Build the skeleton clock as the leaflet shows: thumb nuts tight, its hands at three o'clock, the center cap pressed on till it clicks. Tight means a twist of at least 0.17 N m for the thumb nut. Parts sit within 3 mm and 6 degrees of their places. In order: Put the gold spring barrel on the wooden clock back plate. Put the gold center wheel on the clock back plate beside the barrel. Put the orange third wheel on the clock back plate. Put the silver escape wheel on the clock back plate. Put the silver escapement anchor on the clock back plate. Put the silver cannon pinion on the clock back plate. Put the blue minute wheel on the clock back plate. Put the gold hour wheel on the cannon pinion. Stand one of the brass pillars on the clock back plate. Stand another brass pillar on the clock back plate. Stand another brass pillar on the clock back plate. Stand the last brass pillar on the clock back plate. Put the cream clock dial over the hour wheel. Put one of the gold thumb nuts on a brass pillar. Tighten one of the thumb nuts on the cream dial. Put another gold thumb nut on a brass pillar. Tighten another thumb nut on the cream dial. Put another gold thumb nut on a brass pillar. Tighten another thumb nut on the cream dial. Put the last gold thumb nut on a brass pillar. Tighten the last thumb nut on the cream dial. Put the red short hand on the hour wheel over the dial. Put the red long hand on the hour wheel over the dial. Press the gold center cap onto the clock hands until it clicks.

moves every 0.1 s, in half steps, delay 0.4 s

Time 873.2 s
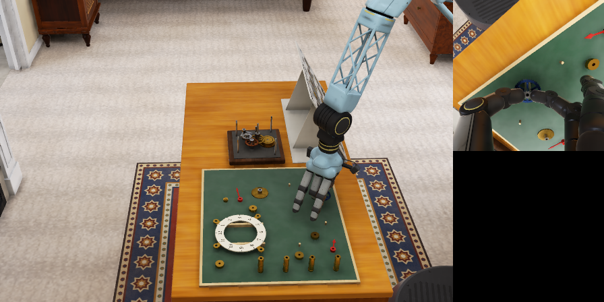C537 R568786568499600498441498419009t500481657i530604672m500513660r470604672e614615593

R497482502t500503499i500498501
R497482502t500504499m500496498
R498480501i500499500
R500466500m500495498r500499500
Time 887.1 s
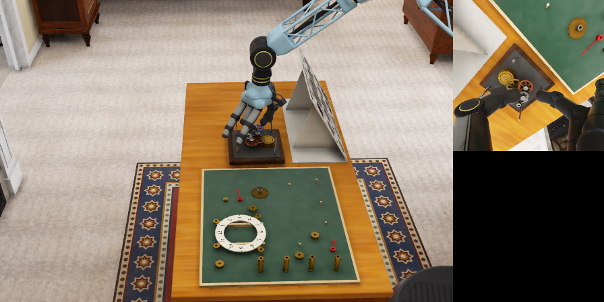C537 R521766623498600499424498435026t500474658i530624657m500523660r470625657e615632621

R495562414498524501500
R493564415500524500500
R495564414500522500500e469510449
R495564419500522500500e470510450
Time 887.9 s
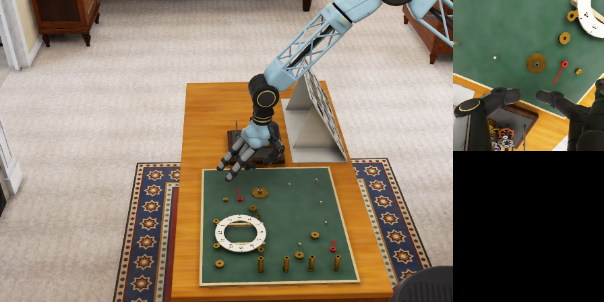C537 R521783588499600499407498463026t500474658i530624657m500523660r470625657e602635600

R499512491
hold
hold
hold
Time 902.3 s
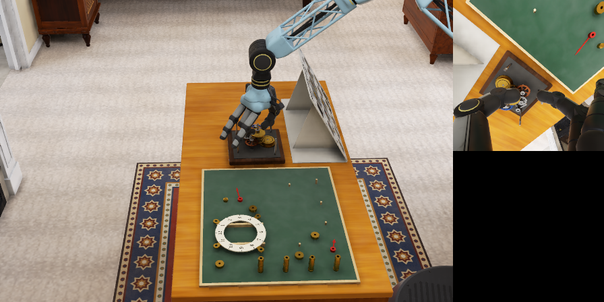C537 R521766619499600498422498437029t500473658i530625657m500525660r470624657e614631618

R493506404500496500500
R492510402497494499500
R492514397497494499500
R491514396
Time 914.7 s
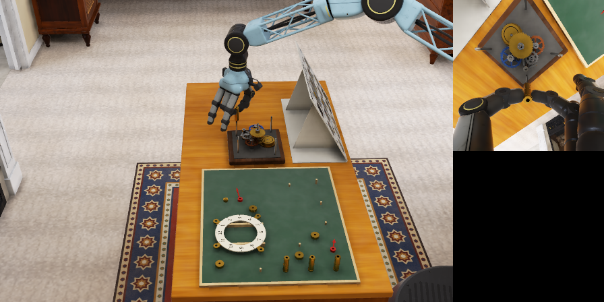C537 R503767655498600498431497428010t500480658i530595676m500514660r470599675e607657630

R497508502
R497510502
R497508499
R497508499
R497508499
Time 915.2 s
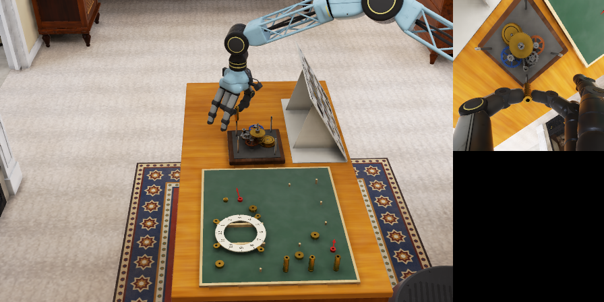C537 R503767655498600498431497428010t500480658i530595676m500514660r470599675e607658630

R497508502
R497508502
R498508501
R498508501
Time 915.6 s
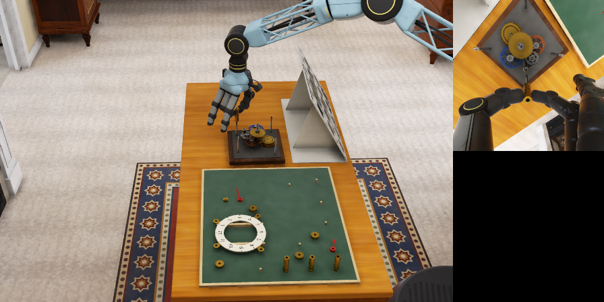C537 R503768655498600498431497428010t500480658i530595676m500514660r470599675e606658630

hold
hold
hold
R496514500
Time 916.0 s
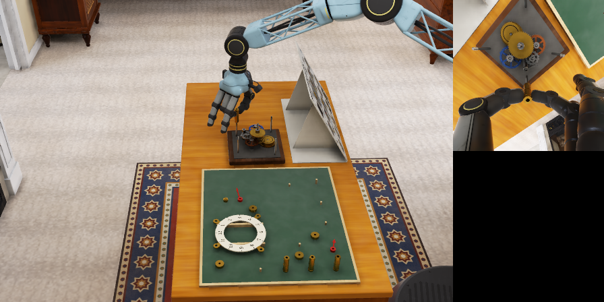C537 R503769655498600498431497428010t500480658i530595676m500514660r470599675e606658630

R496528500
R496538500
R497538502e508502514
R498536501
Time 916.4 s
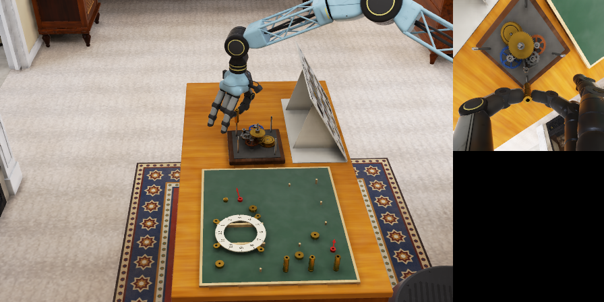C537 R503770655498600498431497428010t500480658i530595676m500514660r470599675e606659630

R498536501
R497538499
R497536499
R497528502
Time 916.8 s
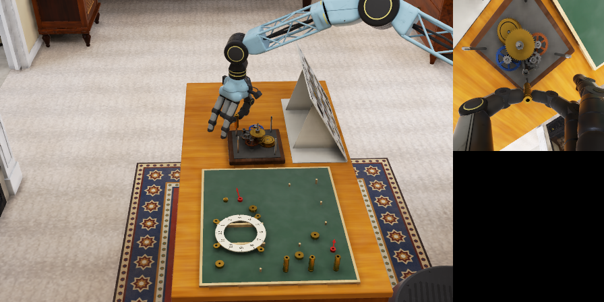C537 R503776655498600498431497428010t500480658i530595676m500514660r470599675e605663631

R496518500
R497514499
R498512501
R498510501
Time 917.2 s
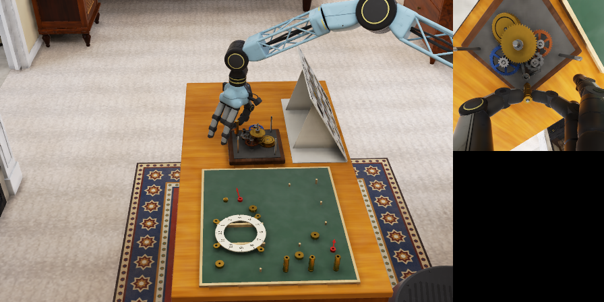C537 R503782655498600498431497428010t500480658i530595676m500514660r470599675e604667632

hold
Rm500496498
Ri500502499r500501499
Ri500503498r500502499
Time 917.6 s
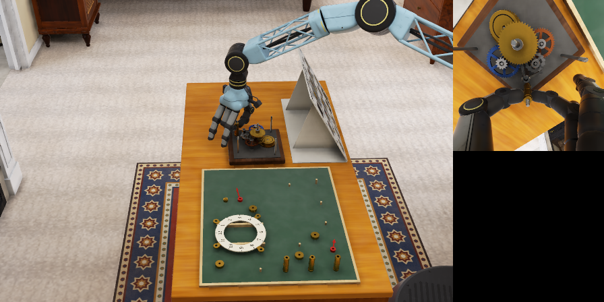C537 R503784655498600498431497428010t500480658i530595676m500514660r470599675e604668632

Rt500502499i500501499m500498499r500501499
Rt500499500i500499501m500499500r500499501
Rm500501500r500499501
Rt500499500
Rt500499500m500501500
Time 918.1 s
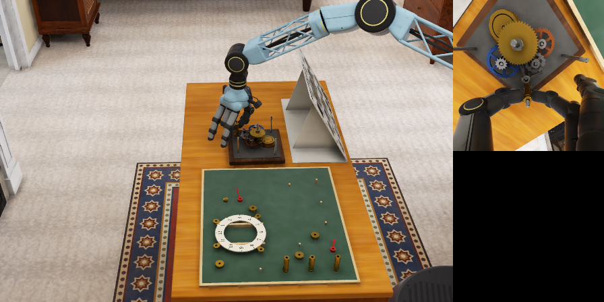C537 R503784655498600498431497428011t500480658i530597675m500514660r470600674e604667632

Rt500498500m500501500
Rt500495500i500501499m500505500r500501499
Rt500493500i500514492m500508500r500511493
Rt500495500i500517490r500513492
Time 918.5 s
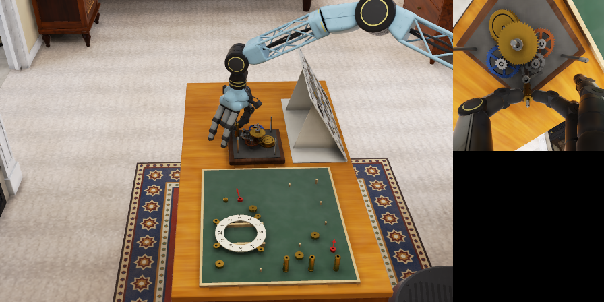C537 R503784655498600498431497428013t500479658i530596677m500516660r470599675e604667632

Rt500498500i500516490r500515490
Ri500515489r500513490
Ri500513490r500511491
Rr500508493
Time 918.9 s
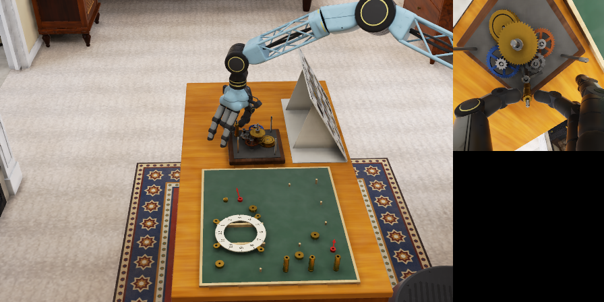C537 R503784655498600498431497428025t500473658i530606671m500522660r470608670e604667632

Ri500505496r500505496
hold
Rr500501499
hold
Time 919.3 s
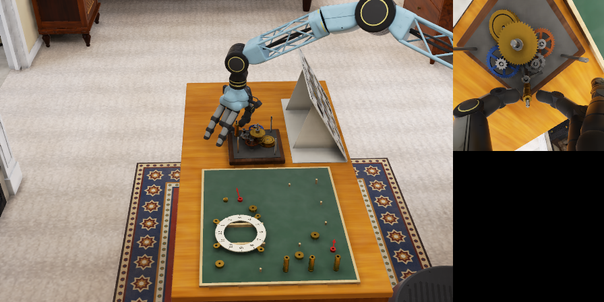C537 R503784655498600498431497428027t500473658i530622659m500524660r470622659e604667632

R496500500
R496472500
R497442499
R497422499
R497426499
R496454500
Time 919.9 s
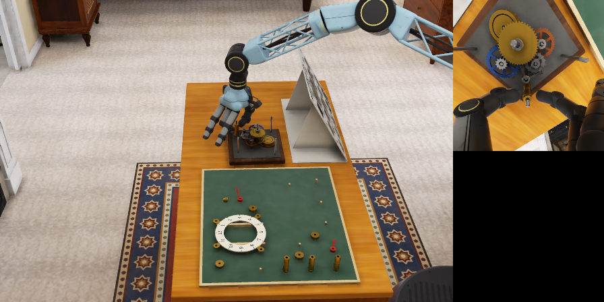C537 R503784655498600498431497428027t500473658i530625657m500524660r470624657e604666631

R496484500
hold
hold
hold
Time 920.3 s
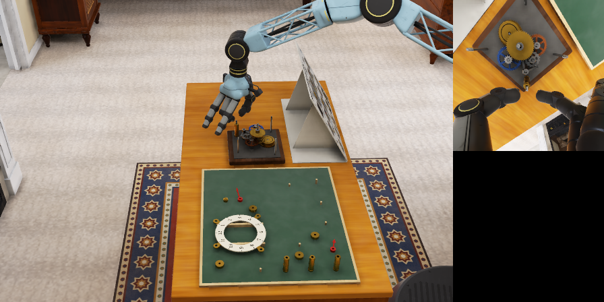C537 R503769655498600498431497427027t500473658i530625657m500524660r470624657e607658630

R499496468m500501500
R504492432
R510490403
R515496400499502498500
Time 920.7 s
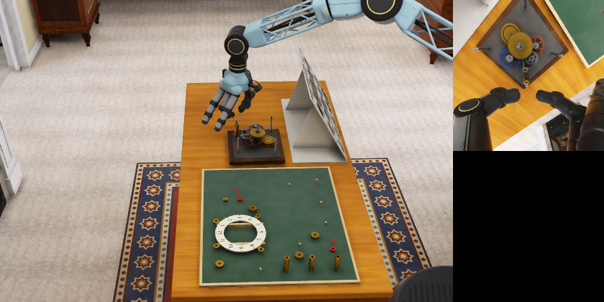C537 R503768655498600498431497428027t500473658i530625657m500524660r470624657e607658630

R517500401499502498500e518434473
R518500398e517438471
R520500394e514440466
R519502395499502498500e511444461
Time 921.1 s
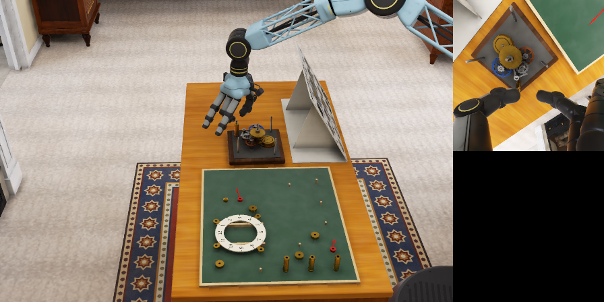C537 R505766638498600498431497428028t500473658i530625657m500524660r470624657e607648625

R517504396
R518504398499502498500
R519504395499502498500
R520504394
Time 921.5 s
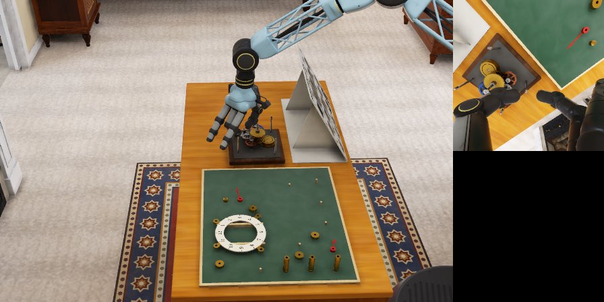C537 R509765621498600498430497428028t500473658i530625657m500524660r470624657e608639618

R520508394
R522512401
R520514402
R520514402500502500500e501472455
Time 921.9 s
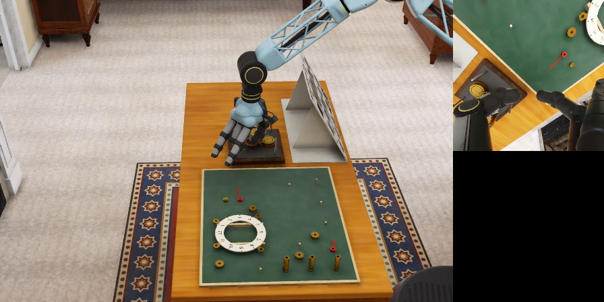C537 R514766597499600498429498430028t500473658i530625657m500524660r470624657e607632608

R517514401
R517514404
R514512403
R516512399
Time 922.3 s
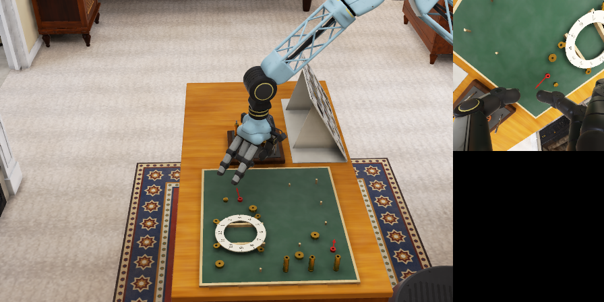C537 R519767577499600499429498430028t500473658i530625657m500524660r470624657e606628599

R516512399
R519514400
R520514402
R520514402
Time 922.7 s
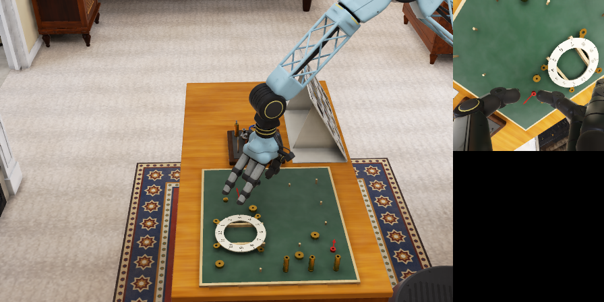C537 R523769557499600499428498430028t500473658i530625657m500524660r470624657e604626588

R517514401
R516512402499502498500
R516512402e498494445
R516512402e499494444
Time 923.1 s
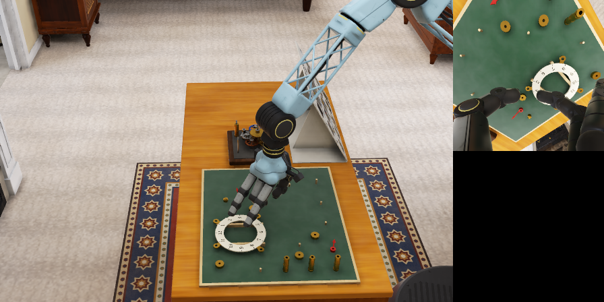C537 R527771540499600499428498430028t500473658i530625657m500524660r470624657e602625576

R518512398e501494439
R519514400e502494438
R516518425
R508522458
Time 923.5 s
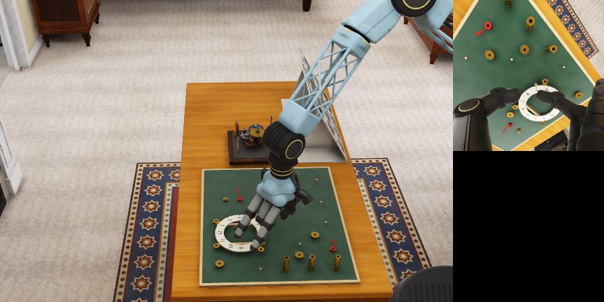C537 R531773520499600499428498431028t500473658i530625657m500524660r470624657e600626565

R500522484
R498522497
hold
hold
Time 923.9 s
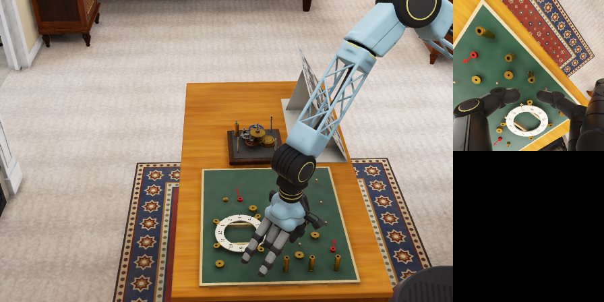C537 R535776502499600499428499431028t500473658i530625657m500524660r470624657e598628555

hold
hold
hold
R496520500
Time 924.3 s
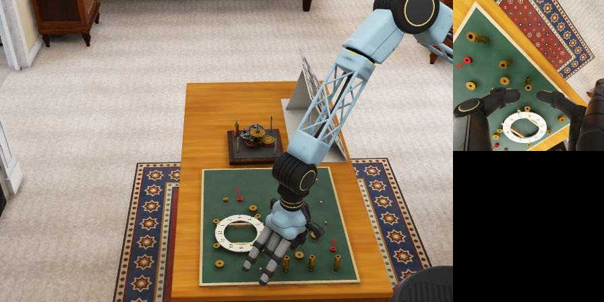C537 R535779501499600498428498431028t500473658i530625657m500524660r470624657e597629554

R493536500
R495546499
R496540498
R500532500
R498526501
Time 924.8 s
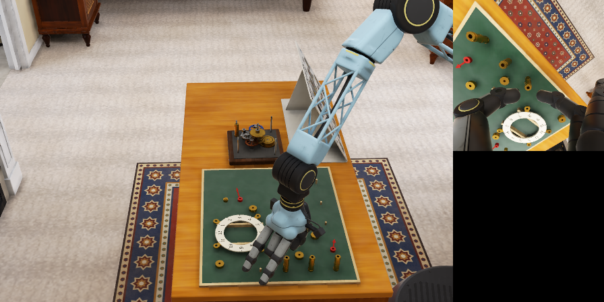C537 R535782501499600498428498431028t500473658i530625657m500524660r470624657e596631554

R499518503
hold
hold
hold
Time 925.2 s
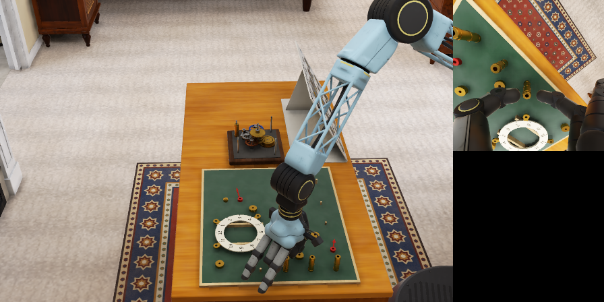C537 R535788501499600498428498431028t500473658i530625657m500524660r470624657e594635552

R497504499
hold
hold
hold
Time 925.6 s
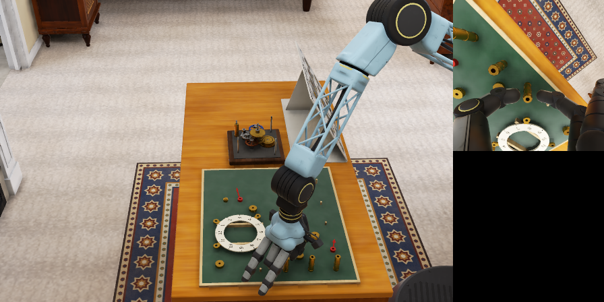C537 R535789501499600498428498431028t500473658i530625657m500524660r470624657e594636552

R497502499
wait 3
Rt500502500m500498500
Rt500505500m500494500
Rt500505500
Rt500504500m500494500
Rt500503500m500494499
Rt500503500m500494500
Rt500503500m500495500
Rt500499500m500499500
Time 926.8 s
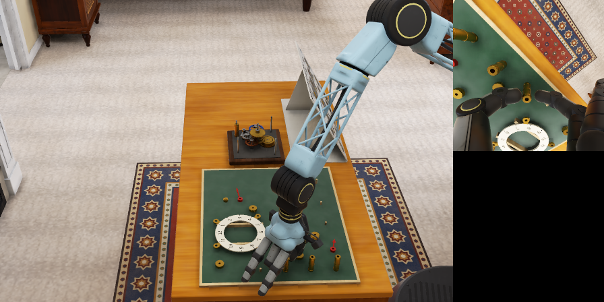C537 R535789501499600498428498431019t500477658i530625657m500519660r470624657e594636552

Rt500501499i500499501m500497498r500498502
Rt500503497i500494505m500495496r500493506
Rt500503498i500491508m500495497r500493506
Rt500504498m500494497r500492506
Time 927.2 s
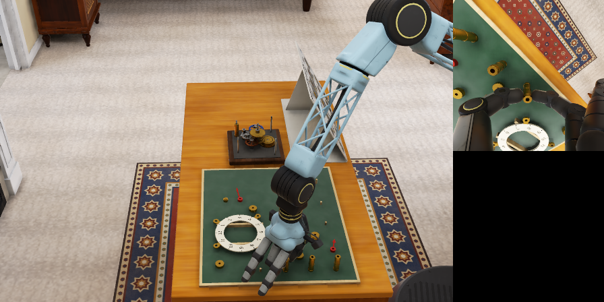C537 R535788501499600498428498431012t500479659i530625657m500514661r470624657e594636552

Ri500492506r500492506
Ri500492506r500492506
Ri500492505m500495498r500492505
Ri500494504r500492505
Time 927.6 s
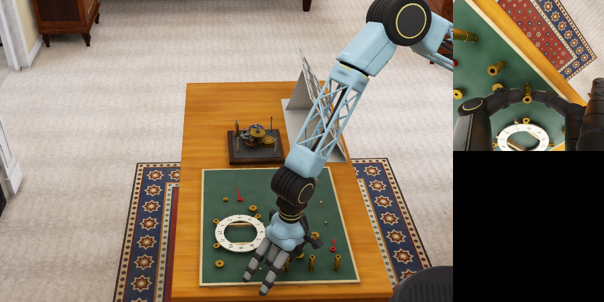C537 R535789501499600498428498431011t500479657i530618663m500514659r470618662e594636552

Rr500492505
Ri500495503r500492505
Rr500493504
hold
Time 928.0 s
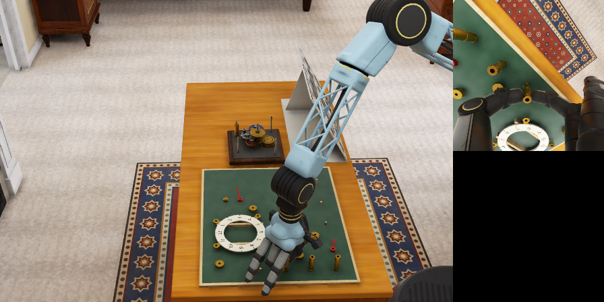C537 R535789501499600498428498431011t500480657i530608670m500514660r470607670e594636552

hold
R499502503i500498501r500498501
hold
hold
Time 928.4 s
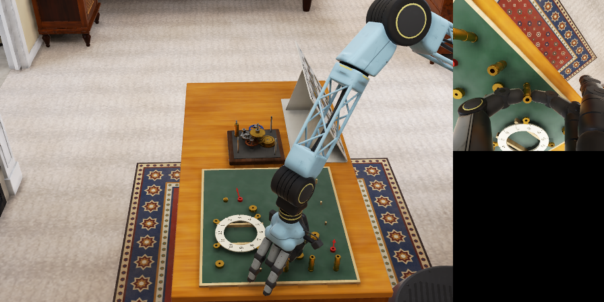C537 R535789501499600498428498431011t500480657i530603673m500514660r470599675e594636552

Ri500498501
hold
R496498500
R496492500
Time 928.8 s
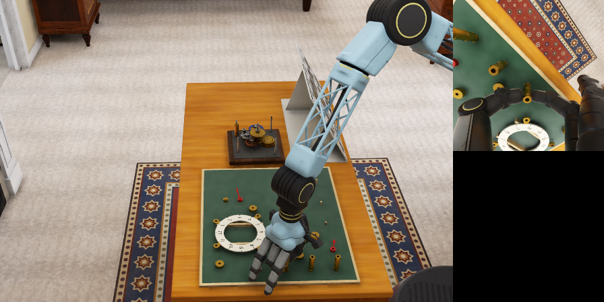C537 R535788501499600498428498431011t500480657i530602674m500514660r470597676e594636552

R496484500i500498501
R498482501
R497480499
R497482499
R497474499
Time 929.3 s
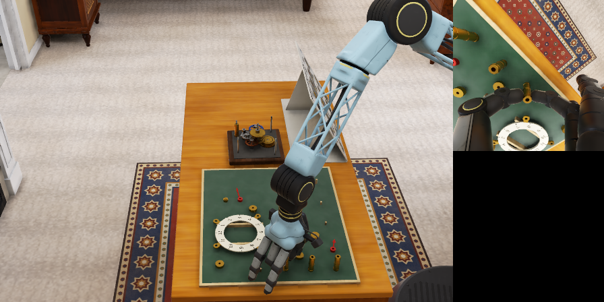C537 R535787501499600498428498431011t500480657i530600674m500514660r470597676e594634552

R497464502
R497464502
R497480502500500500500
R497498499
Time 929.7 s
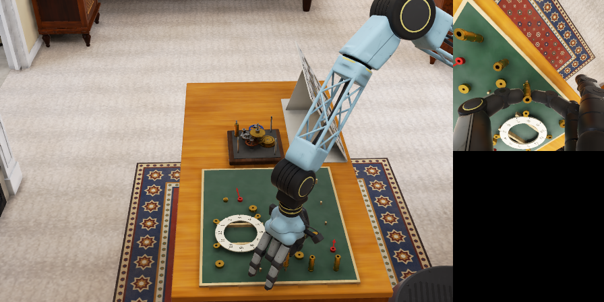C537 R534781501499600498428498431011t500480657i530599675m500514660r470597676e596632553

hold
hold
R498482536
R500462570
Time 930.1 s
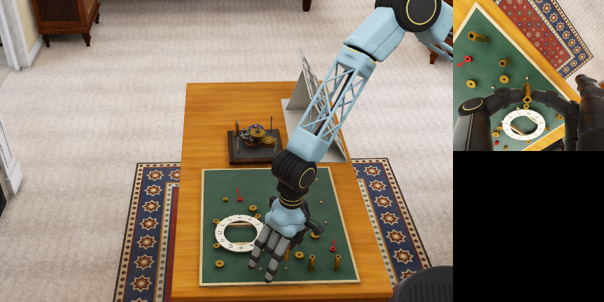C537 R534777501499600498428498431011t500480657i530599675m500514660r470597676e598628554

R498460594500502500500
R500474593500504500500e531462563
R496486591499504498500e528470562
R497486595499504498500e530470557
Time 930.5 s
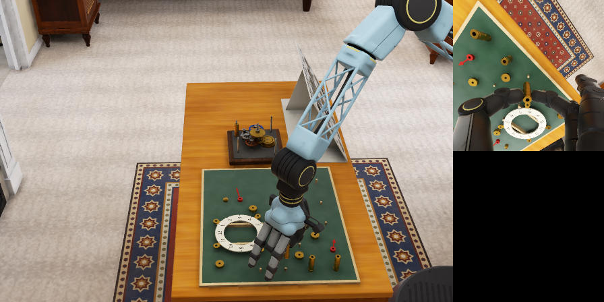C537 R534773507499600499428498431011t500480657i530599675m500514660r470597676e600625558

R498486597500504500500e531470551
R497488593500504500500
R496488594500504500500
R497488595500506500500
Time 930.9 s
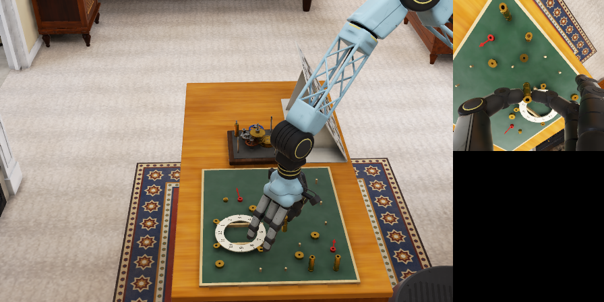C537 R534768528499600498426497433011t500480657i530599675m500514660r470597676e604621570

R499488596
R497490595500504500500
R498490597500504500500
R498490597500506500500
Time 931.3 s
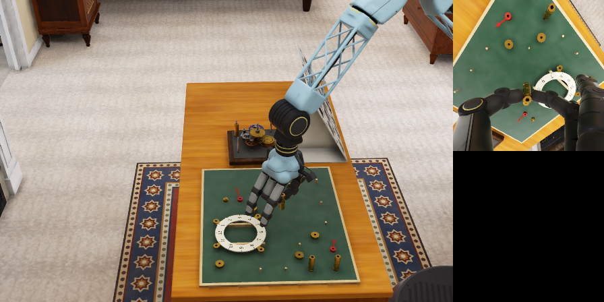C537 R534765545498600498424497435011t500480657i530599675m500514660r470597676e609617581

R500488593
R499488592500504500500
R500492589
R501498588500504500500e531492547
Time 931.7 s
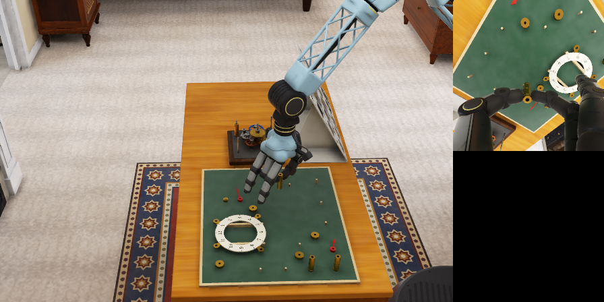C537 R534762566497600497422496438011t500480657i530599675m500514660r470597676e613615591

R502502585
R502502585
R503500582500502500500
R503502582500504500500
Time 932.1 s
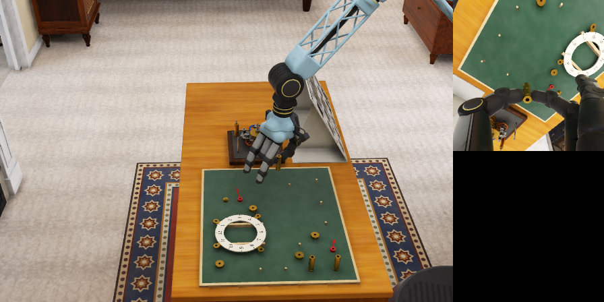C537 R534760581497600497421496439010t500480657i530599675m500514660r470597676e618615600

R504502584
R504504584
R503500582500502500500
R502500585500504500500
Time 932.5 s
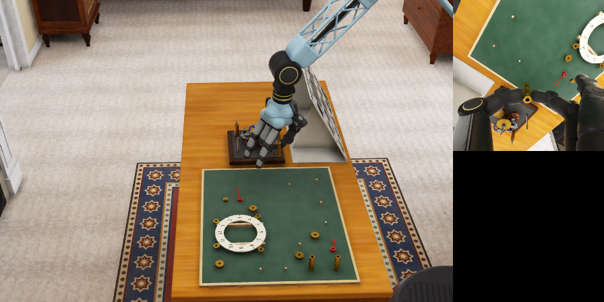C537 R535760598497600497420496441010t500480657i530599675m500514660r470597676e621616609

R499500584
R499504580500502500500
R497512558
R499520533
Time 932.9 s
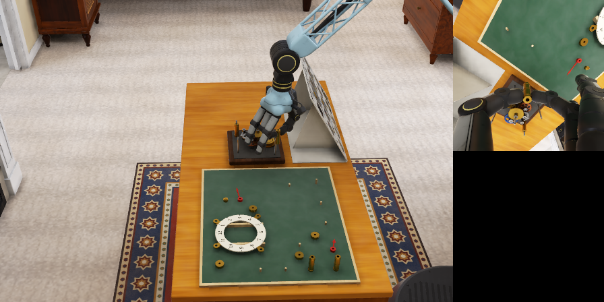C537 R536760617497600497418496442010t500480657i530599675m500514660r470597676e625618617

R498526513
R499526503
hold
R497508499
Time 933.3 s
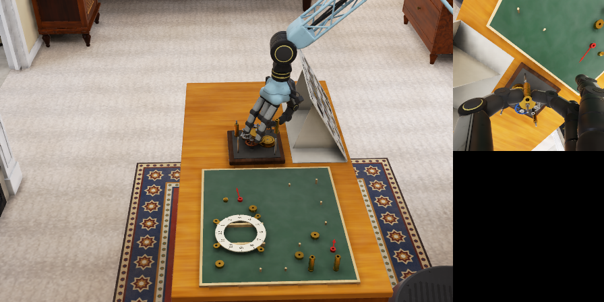C537 R536762627497600497418495443010t500480657i530599675m500514660r470597676e626621622

hold
hold
R498506501
R497510499
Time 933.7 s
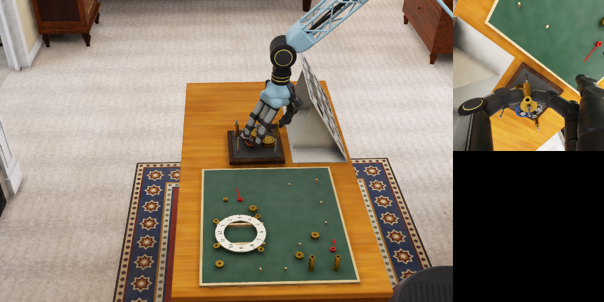C537 R536764627497600497418496443010t500480657i530599675m500514660r470597676e625623623

R497512499
R496512500
R498510501
R498510501
R498508501
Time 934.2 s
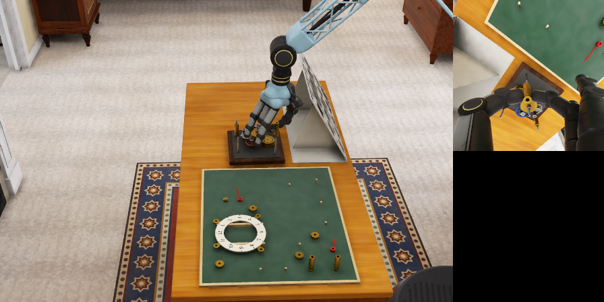C537 R536765627497600497418496443010t500480657i530599675m500514660r470597676e624623623

R498506501
hold
Rt500503499i500499500m500494497
hold
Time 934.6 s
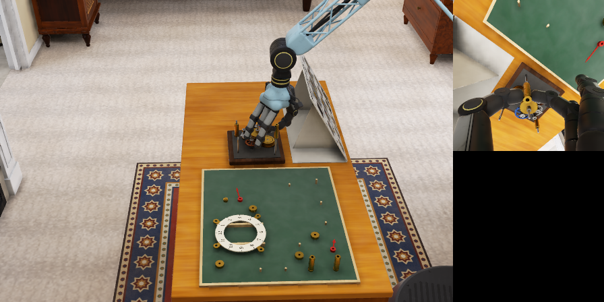C537 R536767627497600497418496443010t500480657i530599675m500514660r470597676e624624623

R497504499
R497506499i500497501
hold
R498508501
